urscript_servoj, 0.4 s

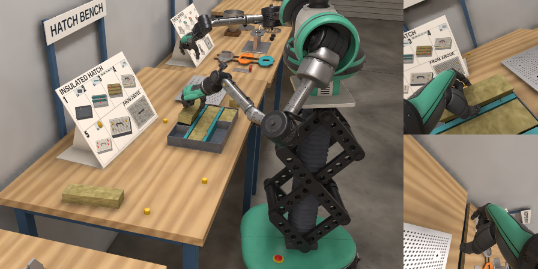R joints 40 69 -41 104 27 -86 54, 491 -474 138, -14 -35 -92, 85 -52 7, 44, tips 15 6 125, 15 87 125, 6 44 74, -10 40 66, -22 39 59. L joints 32 30 -53 113 20 -60 54, 460 -28 76, 6 -35 -94, -96 24 -15, 32, tips 15 -14 124, 15 -78 126, 6 -45 63, -10 -42 56, -22 -42 51. Torso joints 306. Base. Camera 385 1581 831, 2 -88 -48, -100 -3 1
servoj([0.6902, 1.2114, -0.7228, 1.8232, 0.4787, -1.4978, 0.9366]) # right
rq_move(137) # right
set_thumb([0.015, 0.006, 0.125]) # right
set_index([0.015, 0.087, 0.125]) # right
set_middle([0.006, 0.044, 0.074]) # right
set_ring([-0.010, 0.040, 0.066]) # right
set_little([-0.022, 0.039, 0.059]) # right
servoj([0.5626, 0.5241, -0.9319, 1.9744, 0.3470, -1.0390, 0.9350]) # left
rq_move(169) # left
set_thumb([0.015, -0.014, 0.124]) # left
set_index([0.015, -0.078, 0.126]) # left
set_middle([0.006, -0.045, 0.063]) # left
set_ring([-0.010, -0.042, 0.056]) # left
set_little([-0.022, -0.042, 0.051]) # left
set_torso([0.306])
set_base([0.000, 0.000, 0.0000])

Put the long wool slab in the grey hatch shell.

servoj([0.6898, 1.2123, -0.7225, 1.8252, 0.4789, -1.4987, 0.9376]) # right
set_index([0.015, 0.088, 0.125]) # right
set_little([-0.021, 0.039, 0.059]) # right
servoj([0.6011, 0.4890, -0.9239, 1.8651, 0.4977, -1.0652, 0.8867]) # left
rq_move(210) # left
set_thumb([0.016, -0.037, 0.120]) # left
set_index([0.017, -0.056, 0.121]) # left
